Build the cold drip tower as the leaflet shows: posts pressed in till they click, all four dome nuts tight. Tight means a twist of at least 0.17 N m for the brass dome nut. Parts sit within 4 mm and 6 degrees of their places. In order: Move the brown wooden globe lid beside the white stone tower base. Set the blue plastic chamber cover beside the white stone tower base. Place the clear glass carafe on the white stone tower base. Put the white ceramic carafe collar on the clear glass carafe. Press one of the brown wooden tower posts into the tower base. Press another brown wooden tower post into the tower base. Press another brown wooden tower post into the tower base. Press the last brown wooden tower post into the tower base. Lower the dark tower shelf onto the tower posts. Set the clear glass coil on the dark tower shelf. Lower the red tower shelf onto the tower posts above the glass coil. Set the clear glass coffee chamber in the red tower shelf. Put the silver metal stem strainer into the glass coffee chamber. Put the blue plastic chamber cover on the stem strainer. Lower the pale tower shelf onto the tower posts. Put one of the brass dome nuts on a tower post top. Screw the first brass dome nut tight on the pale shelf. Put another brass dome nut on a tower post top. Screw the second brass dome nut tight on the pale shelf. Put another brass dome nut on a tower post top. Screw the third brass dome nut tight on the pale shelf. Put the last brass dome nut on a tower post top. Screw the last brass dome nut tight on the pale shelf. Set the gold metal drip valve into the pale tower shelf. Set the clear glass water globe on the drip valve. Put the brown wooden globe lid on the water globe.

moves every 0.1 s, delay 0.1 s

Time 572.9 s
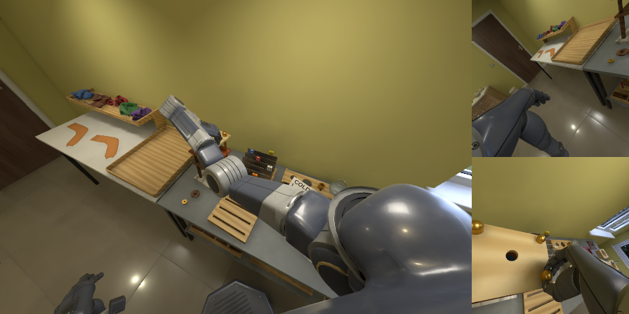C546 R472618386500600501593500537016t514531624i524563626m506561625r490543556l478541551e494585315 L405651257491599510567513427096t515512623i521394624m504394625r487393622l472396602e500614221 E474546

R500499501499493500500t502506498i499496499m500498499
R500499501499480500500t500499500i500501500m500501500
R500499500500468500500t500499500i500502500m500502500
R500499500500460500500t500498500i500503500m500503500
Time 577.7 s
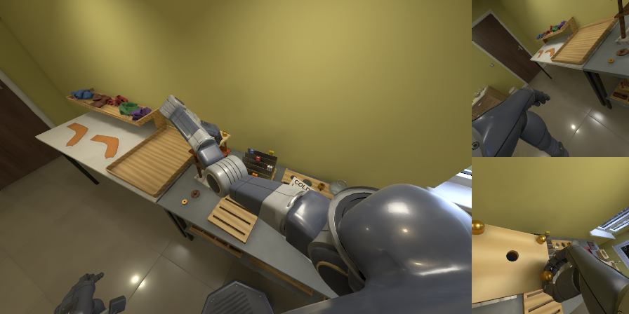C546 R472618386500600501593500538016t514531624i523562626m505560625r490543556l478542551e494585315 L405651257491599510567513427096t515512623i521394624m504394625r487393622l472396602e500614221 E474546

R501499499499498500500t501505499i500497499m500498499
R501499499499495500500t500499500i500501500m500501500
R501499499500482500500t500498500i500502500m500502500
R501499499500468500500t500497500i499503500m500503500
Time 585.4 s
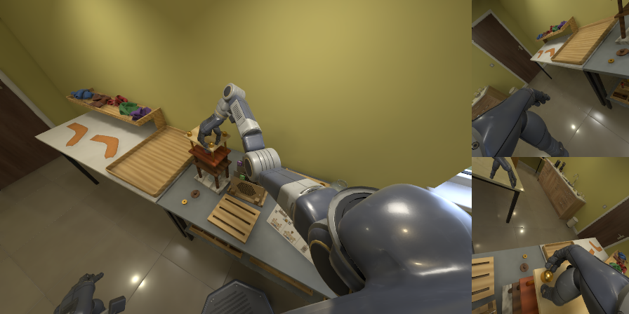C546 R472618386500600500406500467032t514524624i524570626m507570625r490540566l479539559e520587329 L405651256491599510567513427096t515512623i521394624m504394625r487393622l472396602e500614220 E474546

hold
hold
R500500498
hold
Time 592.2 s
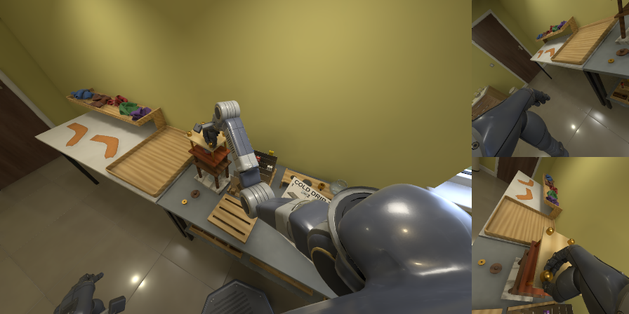C546 R473618386499600500454500589015t513531624i524562626m506560624r491540561l479540555e516613310 L405651256491599510567513427096t515512623i521394624m504394625r487393622l472396602e500614221 E474546

R498499498500549499500t504518494i498489497m500492497l500500498
R498500499500549499500t504515495i498491497m500493497r499501497l500501498
R498500499500550499500t504513497i498492498m500495498l500501498
R498499499500550499500t504511497i498493498m500496498l500501498
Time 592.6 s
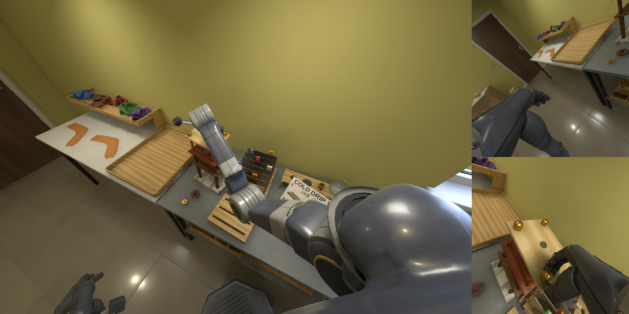C546 R472618386499600500528500596015t513530624i524562626m506559625r490541557l479541553e507609309 L405651257491599510567513427096t515512623i521394624m504394625r487393622l472396602e500614221 E474546

R498499499500549499500i498494498r500501499
R498500499500545499500t505511497m500497499l500501499
R498499500500540499500r500502499
R499499500499536500500t506515496i499493498m500495498
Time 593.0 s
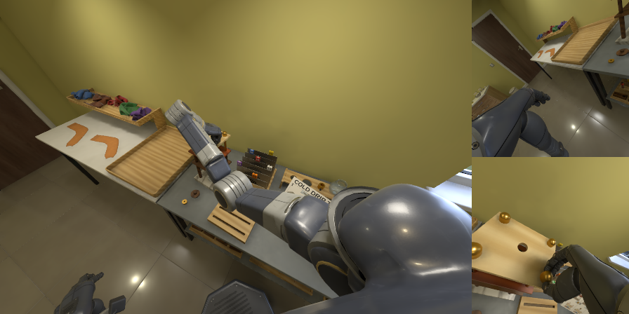C546 R472618386500600500582500557016t513530624i524562625m506560625r490542556l478542551e496593313 L405651257491599510567513427096t515512623i521394624m504394625r487393622l472396602e500614221 E474546

R499499500500523500500t506516496i499492498
hold
R500499501499501500500t506514496
R500499501499500500500
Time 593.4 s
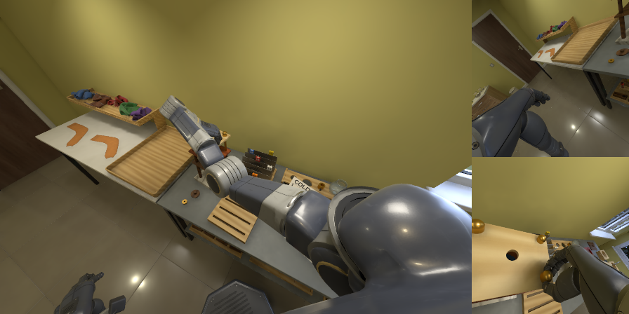C546 R472618386500600500592500538016t514531624i524562626m506560625r490543556l478542551e494585315 L405651257491599510567513427096t515512623i521394624m504394625r487393622l472396602e500614221 E474546

Rt506512497m500495498
R500500500500500500500t505511497i498493497
hold
Rt505511497
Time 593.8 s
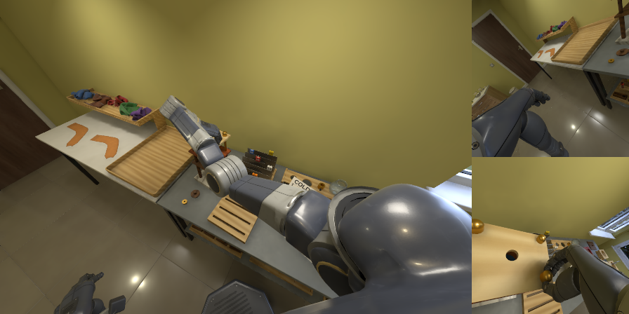C546 R472618386500600501593499538016t514530624i524562625m506560625r490543556l478542551e494585315 L405651257491599510567513427096t515512623i521394624m504394625r487393622l472396602e500614221 E474546

hold
Ri499493498m500496498
R500499500499498500500t502505499i500496499m500498499
R500499501499496500500t499500500i500501500m500501500
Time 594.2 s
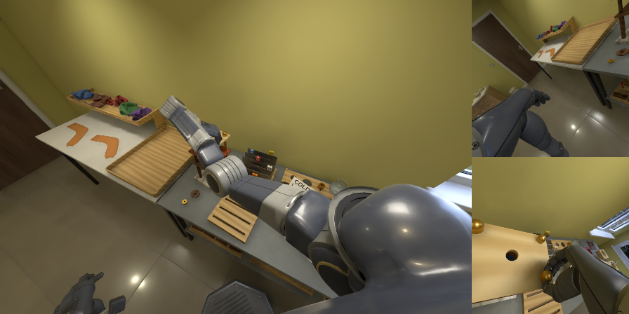C546 R472618386500600500592500539016t514530624i524563625m506560625r490543556l478542551e494586315 L405651257491599510567513427096t515512623i521394624m504394625r487393622l472396602e500614221 E474546

R500499501500487500500t500498500i500502500m500502500
R500499501500473500500t500497500i500503500m500502500
R500500499499463500500t501497500i500504500m500503500
R501499498500456500500t501495500i500505500m500507500r500499502l500499502
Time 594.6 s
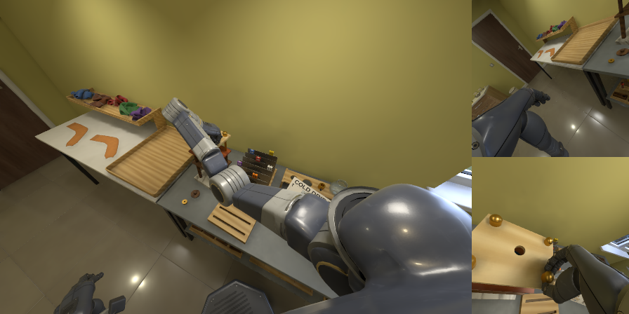C546 R472618386500600500573500569023t513527624i524566625m506564625r490543556l478542551e499598311 L406651257492599510567513427096t515512623i521394624m504394625r487393622l472396602e501614220 E474546

R502499499500452500500t501497500m500508500r500499504l501498503
R502499499500451500500r500497505l501498505
R501499499500450500500t501500500m500501500r500499506l500499504
R501499499500450500500
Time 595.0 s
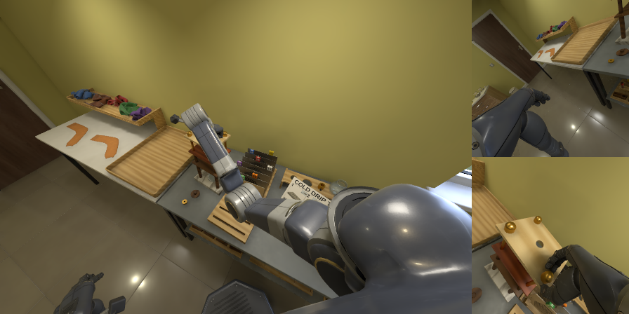C546 R472618386501600500506500600032t514524624i524569625m506571625r490540562l479540556e509611308 L405651257491599510567513427096t515512623i521394624m504394625r487393622l472396602e500614221 E474546

R501499499500450500500r500501503l500500502
R501499500500450501500r500500502
R500499500499450501500r500500502l500500502
R500499499499450500500
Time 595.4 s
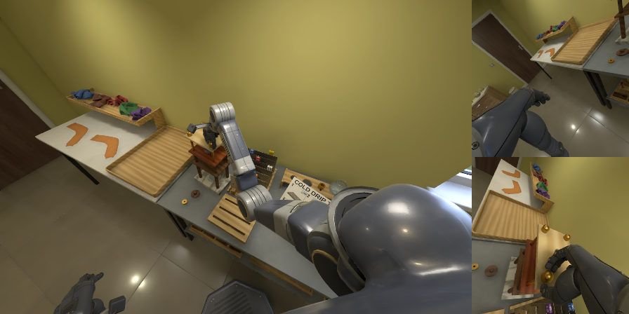C546 R472618386501600500435501576031t515524624i524569625m506570625r490541565l478540558e517612311 L405651257491599510567513427096t515512623i521394624m504394625r487393622l472396602e500614221 E474546

R500499499500450501500l501500501
R500499500499450501500
R500498499499451500500l501499501
R501498498499455500500
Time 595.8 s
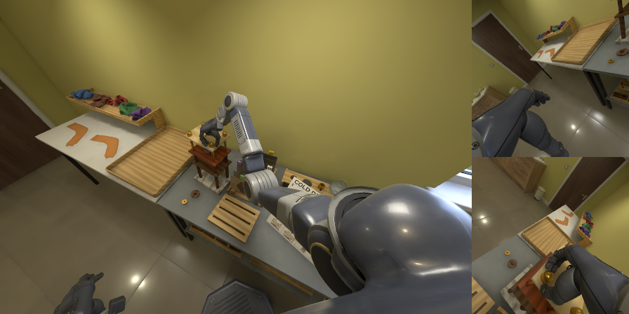C546 R472618386501600500401501510031t515524624i524569625m506570625r490541566l479539559e520600322 L405651257491599510567513427096t515512623i521394624m504394625r487393622l472396602e500614220 E474546

R501499498500459501500
R500499498500469501500
R500498498500485500500
R500498498500496500500
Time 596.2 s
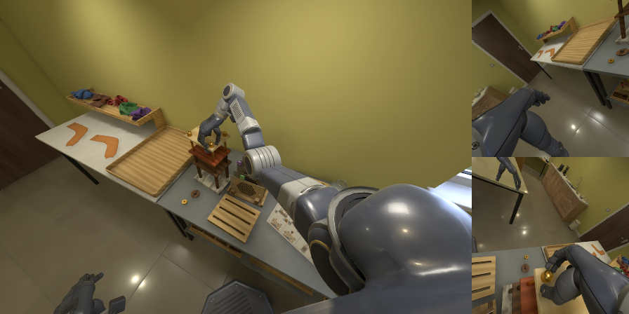C546 R472618386500600500406500466031t515524624i524569625m506570625r490541566l479539560e520586330 L405651256491599510567513427096t515512623i521394624m504394625r487393622l472396602e500614220 E474546

hold
hold
R501500498500502500500t500505500i500495500m500495500
R501500498500503500500
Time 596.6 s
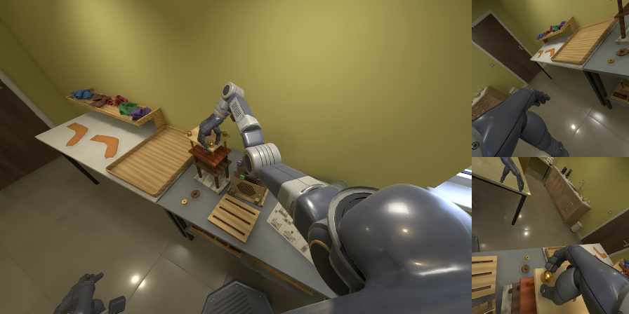C546 R472618386500600500406500466029t515525624i524568625m506569625r490541566l479539560e520587330 L405651256491599510567513427096t515512623i521394624m504394625r487393622l472396602e500614220 E474546

R500499499500504500500t500505500i500495500m500495500
R500499499500508500500t500504500i500495500m500495500
R500500498500522500500t500504500
R500500498501536500500t500505499i499497499m500498499
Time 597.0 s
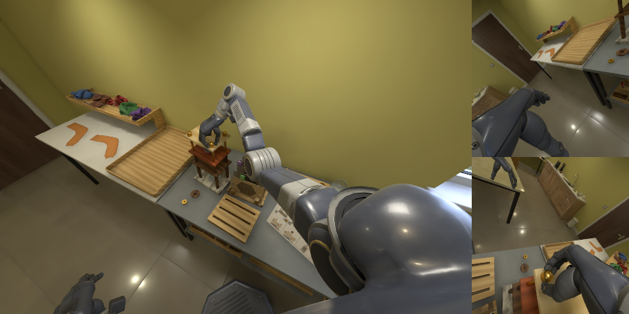C546 R472618386500600500401500484019t515529625i524563626m506563626r490541566l479539560e521593327 L405651256491599510567513427096t515512623i521394624m504394625r487393622l472396602e500614220 E474546

R501499499501544500500t502516495i498493498m500494497r500500498l500500498
R501499499500547500500t504526490i498488496m500490495r500500497
R500499499500549500500t503523491l501500497
R500499499500549500500i498486495m500489496r500500497
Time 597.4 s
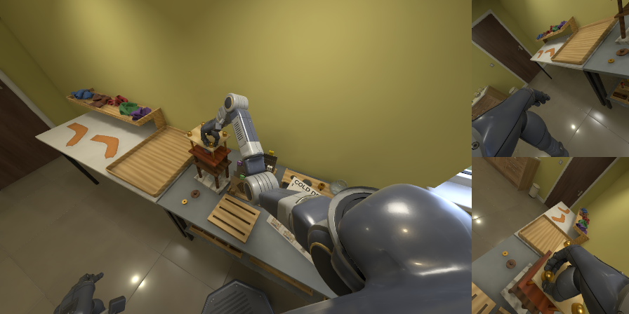C546 R472618386500600500415500552015t515532624i524563626m506562624r490541563l479539558e520609316 L405651257491599510567513427096t515512623i521394624m504394625r487393622l472396602e500614221 E474546

R499499499500549500500t503521492r500500497l501501497
R499499499500549499500t503521493m500490496r500500497
R500499499500549499500t503520493i497488496m500491496r500500497l500500498
R500499499500550500500t503519494i497489497m499492497r500500497l500500498
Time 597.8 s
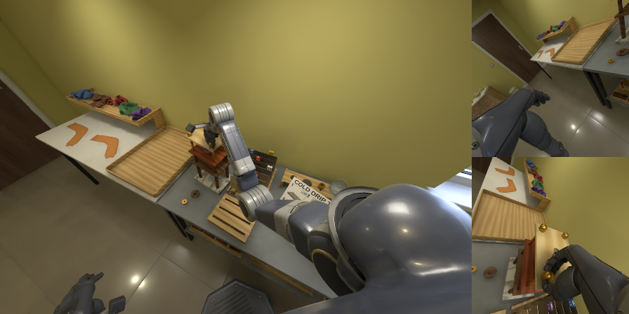C546 R472618386500600500473500596015t515531624i525562625m506561625r490540560l479540555e514613309 L405651257491599510567513427096t515512623i521394624m504394625r487393622l472396602e500614221 E474546

R500499499500550500500t503518494i498490497m499493497l500500498
R500499499500549499500i498490497r500501498l500501498
R500499499499549499500t503517495i498491497m500495498
R500499499499550500500t503516495r499501498l500501499
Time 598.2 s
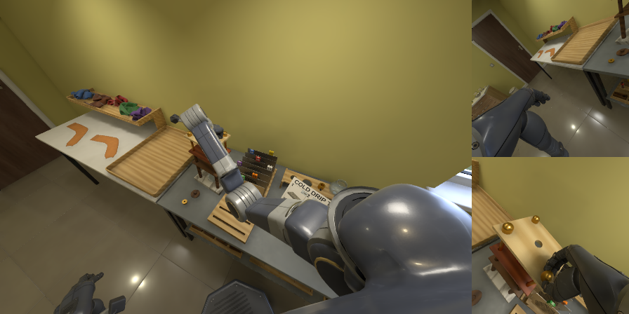C546 R472618386500600500546500589016t515531624i524562625m505561625r491541557l479540552e504606309 L405651257491599510567513427096t515512623i521394624m504394625r487393622l472396602e500614221 E474546

R501499499500546500500r499501499l500501499
R501499499500539499500t503516495
R501499499499535499500r500502499l500501499
R501499499499522500500
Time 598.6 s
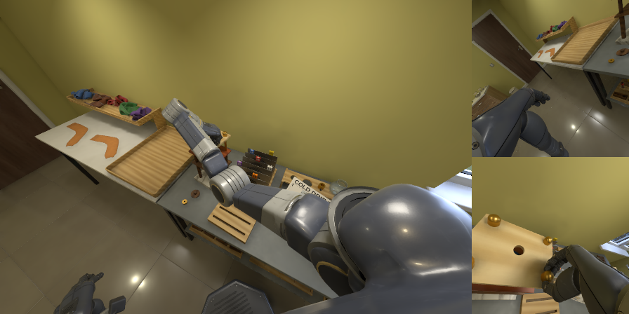C546 R472618386500600501590499544016t514531624i524562625m505561625r490542556l478541551e495588314 L406651257491599510567513427096t515512623i521394624m504394625r487393622l472396602e501614221 E474546

R501499499499508500500
hold
hold
hold
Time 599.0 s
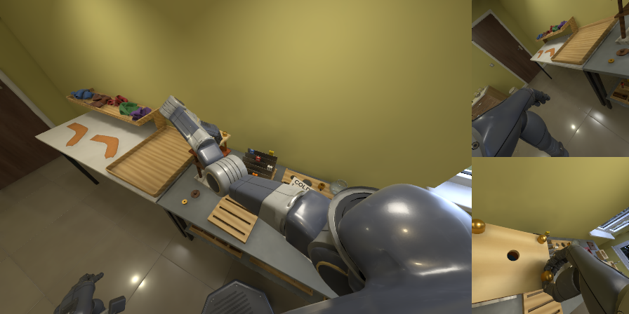C546 R472618386501600500592499538016t514531624i524562625m505561625r490543556l478542551e494585315 L406651257491599510567513427096t515512623i521394624m504394625r487393622l472396602e501614221 E474546

hold
R502499499
R503499499
Rt504517495
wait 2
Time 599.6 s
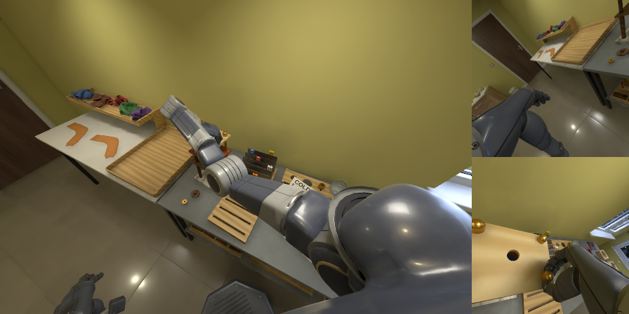C546 R473618386500600500592500538016t514531624i524562625m505561625r490543556l478542551e495585315 L406651257492599510567513427096t515512623i521394624m504394625r487393622l472396602e501614221 E474546

R502499499500498500500t502509498i499495499m500497499
R502499499500494500500t500501500i500499500m500499500
R502499499500481500500t500499500i500501500m500502500
R502499499500467500500t500498500i500503500m500503500
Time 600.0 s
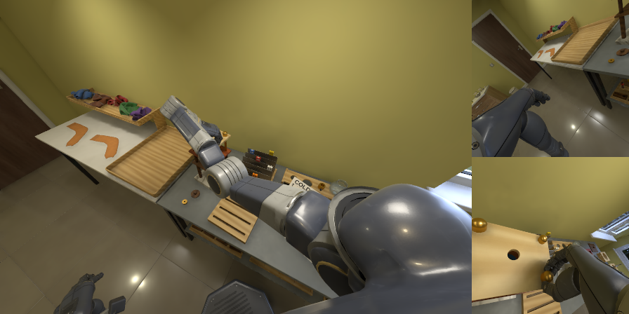C546 R473618386500600500589500546018t515529625i524563626m505561625r490543556l478542551e496591313 L406651257492599510567513427096t515512623i521394624m504394625r487393622l472396602e501614221 E474546

R502500499500459501500t499498500i500504500m500504500
R502500499500454500500t499496499i500506500m500506500r500499502l500499501
R501500499500451500500t500496499m500506500r500498503l500498504
R501499500500450500500r500498507l501498506
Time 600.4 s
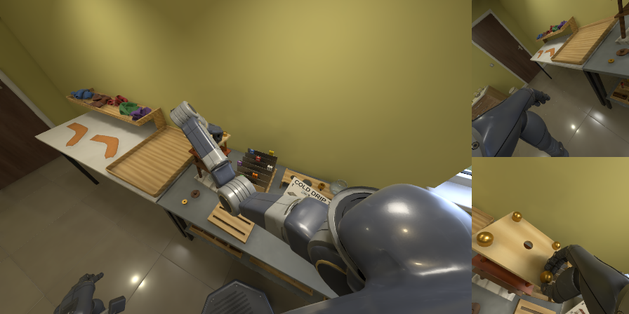C546 R473618386500600500543500590027t514525624i524568626m505567625r490543557l478541551e506608308 L405651257492599510567513427096t515512623i521394624m504394625r487393622l472396602e500614221 E474546

R501499500500450500500t500499501m501502501r500500505l500500504
R500500499500450500500t500500501r500499503l500500502
R500500499500450500500t500501500r500500502l500500502
R501499499500450501500r500500502
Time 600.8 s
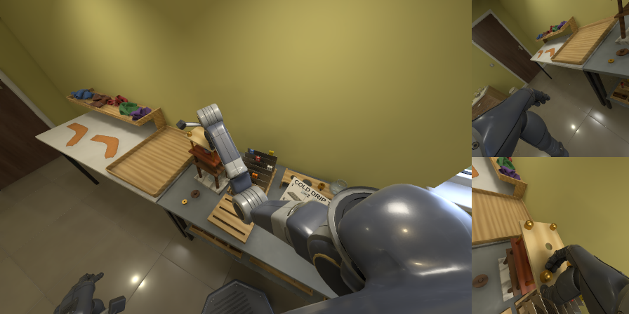C546 R473618386501600500468500595032t515523625i524569626m506570626r490541563l478540556e515613309 L405651257491599510567513427096t515512623i521394624m504394625r487393622l472396602e500614221 E474546

R501499500499450501500r500500502
R500500500499450500500r500500502l501500501
R500500499500450500500l501500501
R500499498499450501500r500499501
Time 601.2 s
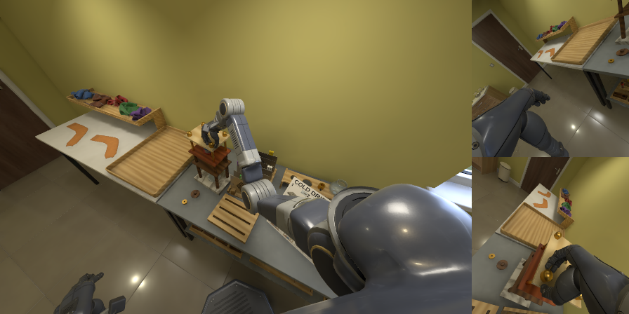C546 R473618386501600501411501546031t515524624i524570626m506570626r490541565l479540558e520606318 L405651257491599510567513427096t515512623i521394624m504394625r487393622l472396602e500614221 E474546

R500499498499452501500l500499501
R500499499500456500500
R500499498500462500500
R500499498500477501500m500501500
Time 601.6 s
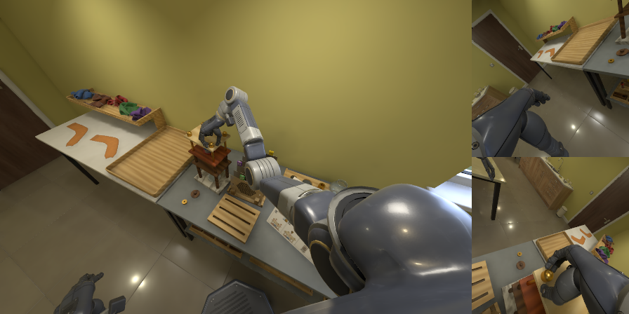C546 R472618386501600500402501478031t515524624i524570626m506569626r490540566l479539559e521589329 L405651256491599510567513427096t515512623i521394624m504394625r487393622l472396602e500614220 E474546

hold
hold
hold
hold
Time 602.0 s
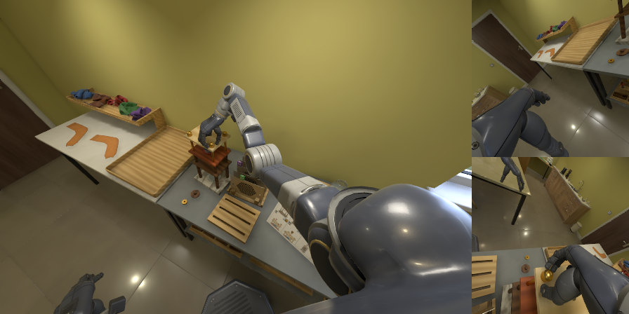C546 R473618386500600500406500465031t515524624i524570626m506570626r490540566l479539559e521587330 L405651256491599510567513427096t515512623i521394624m504394625r487393622l472396602e500614220 E474546

R500499498
Rt500508500i500491500m500491500
R500499498500502499500t500511500i500488500m500487500
R499499499500504499500t500511500i500493499m500492499
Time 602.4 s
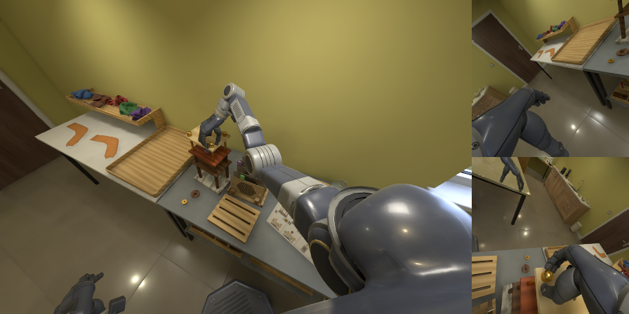C546 R472618386500600500406500467019t515530624i525564626m506564626r490540566l479539559e520587330 L405651256491599510567513427096t515512623i521394624m504394625r487393622l472396602e500614220 E474546

R500499499500505500500t500499500i499497499m500498499
R501500499500514500500t501511496i498492497m500494497r500500499l500500499
R501500499500529500500t503522492i497486496m499489495r500500497l501500497
R501499499500539500500t504530487i497482494m499485493
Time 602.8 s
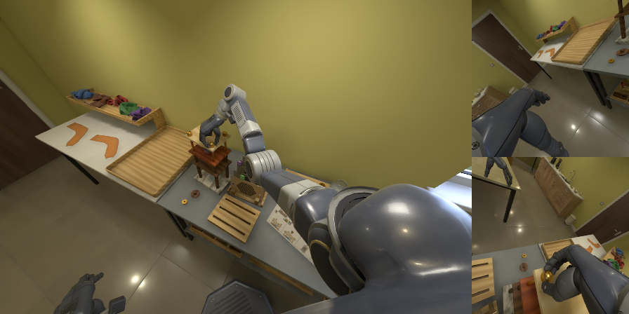C546 R472618386500600500400500491016t514531624i524563626m506561625r490540565l479539558e521595326 L405651256491599510567513427096t515512623i521394624m504394625r487393622l472396602e500614220 E474546

R501499498500542500500r500500497l501501497
R501499498501533500500t506529488i497482494r500500497l501501497
R501499499501516500500t506522492i497486495m499489495r500500497
Rt507521493i497488496m499489496r500500497l500501498
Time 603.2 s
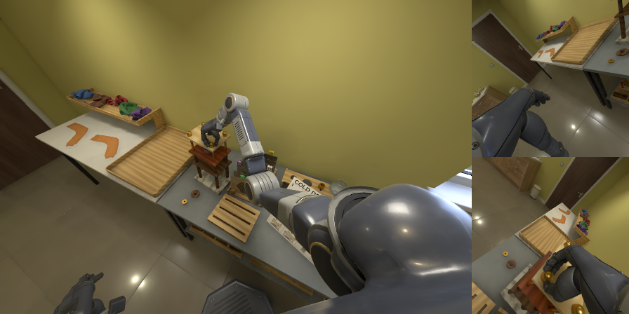C546 R473618386500600500407499536014t512532624i525561626m506561625r491540561l478540554e521607318 L405651257491599510567513427096t515512623i521394624m504394625r487393622l472396602e500614221 E474546

Rt507522492i496487496r499500497l500500498
R501499499t507525490i496486495m500488495l500501498
R500499499500499499500t503513496i498492497m500494497r500500499l501500500
R500499499500497499500t499500500i501499500m500500499r500500502l501500501
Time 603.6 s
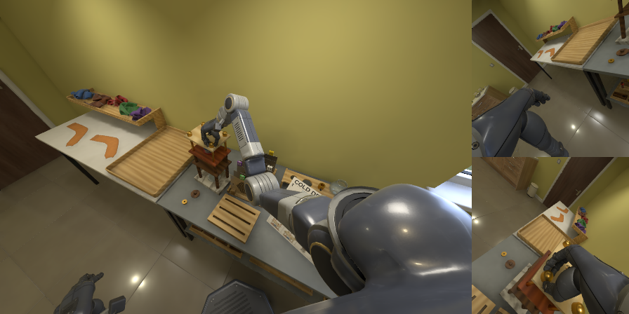C546 R472618386500600500407500536015t513531624i524562626m506561625r490539558l477540552e521606318 L405651257491599510567513427096t515512623i521394624m504394625r487393622l472396602e500614221 E474546

Rt499499500i501501500m500502500
Rt499498500i500503500m500503500
Rt500497500i500504500m500504500
Rt501493500i500508499m500507500r500500502l501500501
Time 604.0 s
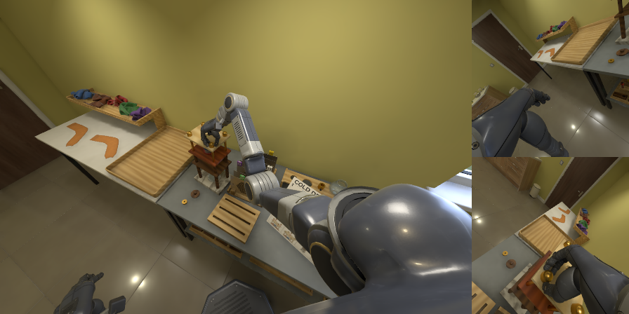C546 R472618386500600500406500534021t512529624i525565626m506564625r491539561l478540554e521606319 L405651257491599510567513427096t515512623i521394624m504394625r487393622l472396602e500614221 E474546

Rt502495500i499506499r500501503l501499504
Ri499503500r500501504l501499504
Ri499500500m501501500r500500502l500500502
Rt501500500r500500502l500500502
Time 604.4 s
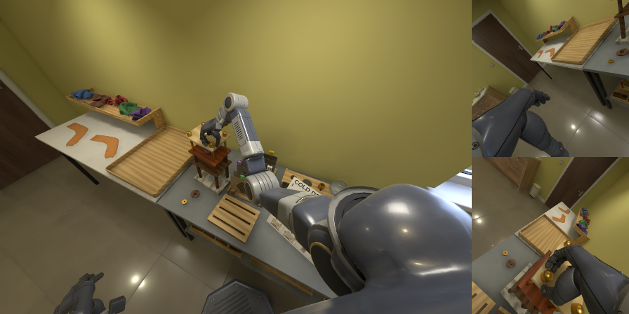C546 R472618386501600500406500534031t514524624i524570625m506570625r491540564l478539557e521606319 L405651257491599510567513427096t515512623i521394624m504394625r487393622l472396602e500614220 E474546

hold
R499499499
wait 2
Rl501500501
R500499498
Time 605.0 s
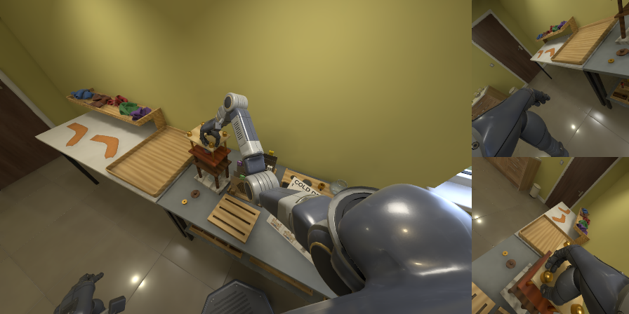C546 R472618386500600500406500534031t515524624i524570625m507570625r491540565l479539560e521606319 L405651257491599510567513427096t515512623i521394624m504394625r487393622l472396602e500614221 E474546

Rt500504500i499496500m500496500
R500500498500501500500t500505500i499495500m500495500
Ri500495500m500495500
R500499499500502500500t500504500i500495500m500495500
R500499499500503500500t500499500i500495500m500495500
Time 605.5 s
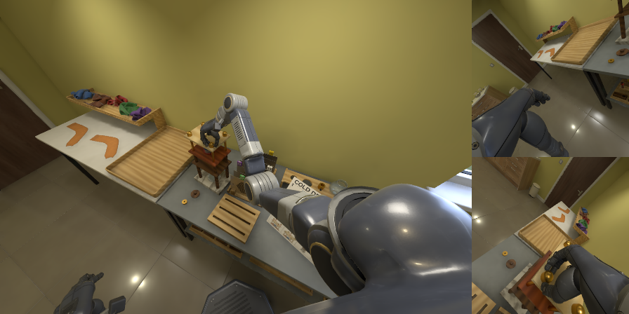C546 R472618386501600500407500536021t515528624i524564625m507564625r491540566l479539560e520606319 L405651257491599510567513427096t515512623i521394624m504394625r487393622l472396602e500614221 E474546

R500499499500504501500i500495500m500495500
R500499499500507500500t500501500i500499500m500499500
R501500498500516500500t501514497i499495498m499496498r499500499l500500499
R501499498500522500500t503525492i498490496m499490495r499500497l500500497e493510488
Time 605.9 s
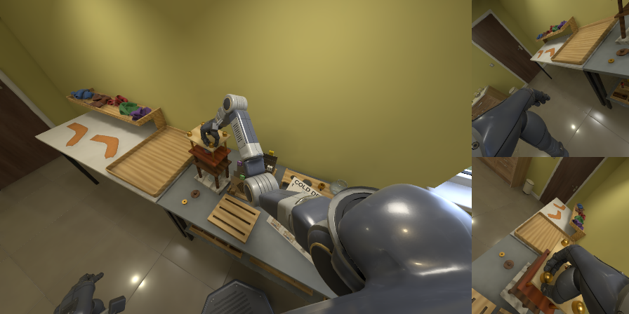C546 R472618386500600500413500549019t514528624i524562626m506561626r490540565l479539560e520608316 L405651256491599510567513427096t515512623i521394624m504394625r487393622l472396602e500614220 E474546

R500499498500516500500t504531488i497485494m499485493r500500497
Rt506529488m499485492r500500497l501500497
Rt507529489i497484494m499485493r500500497l501501498
Rl501501498
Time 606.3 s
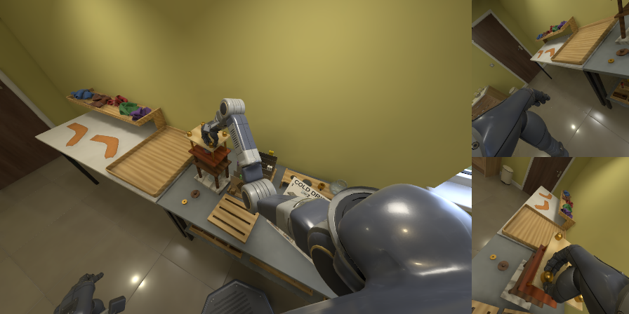C546 R472618386500600500420500561014t512531624i523561625m505559624r490540561l479540556e518610314 L405651256491599510567513427096t515512623i521394624m504394625r487393622l472396602e500614220 E474546

R500498499500503500500m501487494r500500497l500500498
R500499498500517500500
R499499498500529499500t507529488i497483493m501489494r500501497l500500498
R499499498500521499500
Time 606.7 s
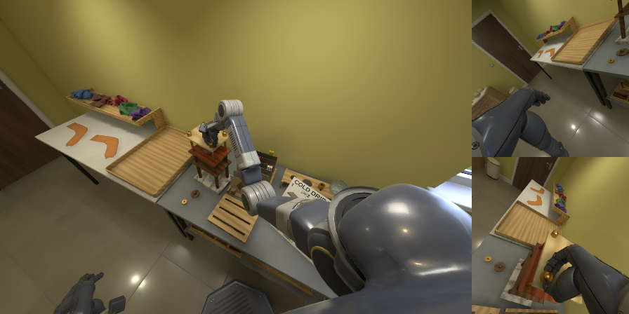C546 R472618386500600500437500577014t511531624i524561625m506558624r490540558l479540554e517612311 L405651256491599510567513427096t515512623i521394624m504394625r487393622l472396602e500614220 E474546

hold
Rt510529488r500501499l500501498
hold
R499499498500503500500
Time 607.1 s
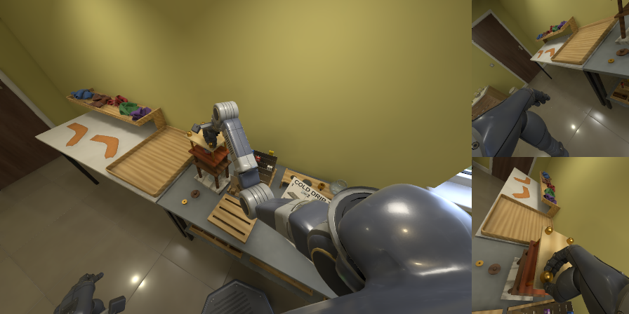C546 R472618386500600500441500581014t510531624i524561625m506558624r490541557l478541551e517612311 L405651257491599510567513427096t515512623i521394624m504394625r487393622l472396602e500614220 E474546

R499499498500513500500t511529488r499501499l500501499
R499499498500521500500
R499499498500516500500
Rt513529488r500501500
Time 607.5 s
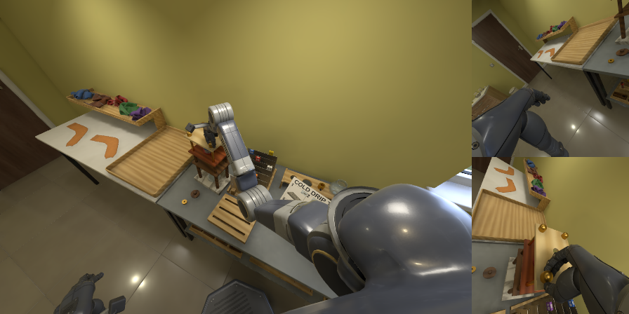C546 R472618386500600500460500591014t509531623i524561625m506559624r490542556l478542551e515613309 L405651257491599510567513427096t515512623i521394624m504394625r487393622l472396602e500614221 E474546

hold
hold
R500499498500491500500t515529488i497483493
R500499498500483500500
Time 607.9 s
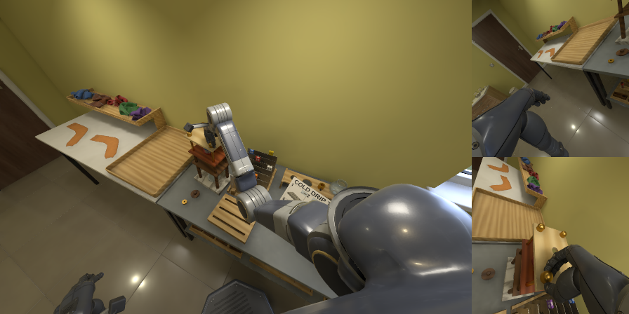C546 R472618386500600500455500589014t510531624i524561625m506559624r490543556l478542551e515613309 L405651257491599510567513427096t515512623i521394624m504394625r487393622l472396602e500614220 E474546

R499498498500488500500
hold
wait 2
Rt506515495i498490497m500494497
Rt500499500i500499500m500499500
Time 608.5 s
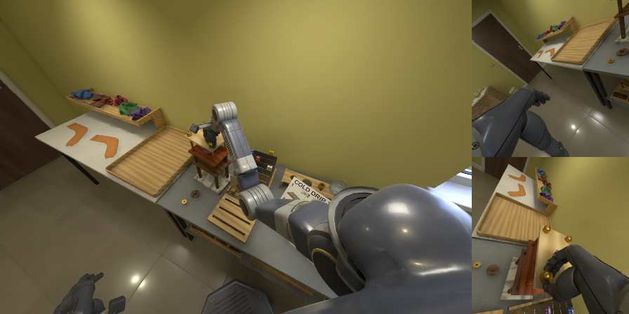C546 R472618386500600500446500584014t513531624i524562625m506558624r490543556l478542551e516613310 L405651256491599510567513427096t515512623i521394624m504394625r487393622l472396602e500614220 E474546

Rt500499500i500501500m500502500
Rt500498500i500503500m500503500
Rt501497500i500504500m500504500
Rt502493500i500508500m500509500r500499502l500499501
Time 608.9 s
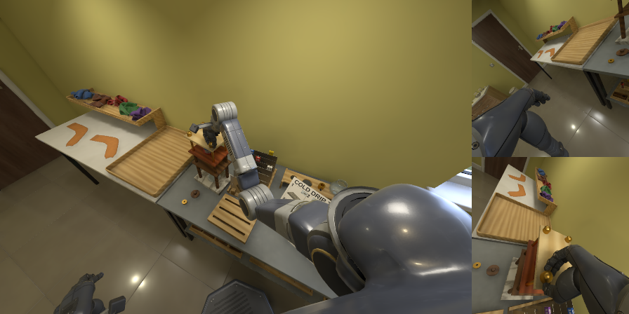C546 R472618386500600500446500584021t512527624i524565625m506562625r490543556l478542551e516613310 L405651256491599510567513427096t515512623i521394624m504394625r487393622l472396602e500614220 E474546

Rt503493500i500506500m500511500r500497503l501498505
Rt502496500r500498506l500499504
Rt501499500m500503501l501498504
Rr500500503l501499504
